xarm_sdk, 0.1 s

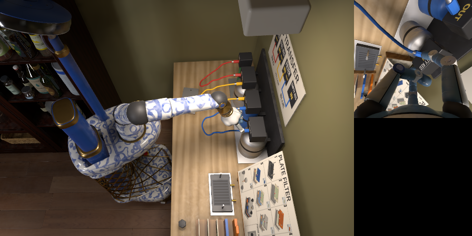R 529 -300 1030, 38 -19 -91, 82 -39 42, 41, tips 0 28 103, 25 14 146, -24 14 147. Base. Camera 88 -752 2154, 15 48 -86, 90 -42 -7
arm.set_servo_cartesian([529.2, -300.0, 1030.3, 155.0, 0.4, 64.5])
arm.set_gripper_position(242)
arm.move_thumb(0.0, 28.2, 102.7)
arm.move_index(24.5, 14.5, 146.3)
arm.move_middle(-24.4, 13.9, 146.7)
base.move(0.0, 0.0, 0.0)

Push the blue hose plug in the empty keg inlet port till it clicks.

arm.set_servo_cartesian([496.5, -286.6, 1062.1, 155.2, 0.3, 64.5])
arm.set_gripper_position(243)
arm.move_thumb(0.0, 28.1, 102.7)
arm.move_index(24.2, 13.6, 145.6)
arm.move_middle(-24.3, 13.9, 146.8)
base.move(-0.1, 0.1, 0.0)
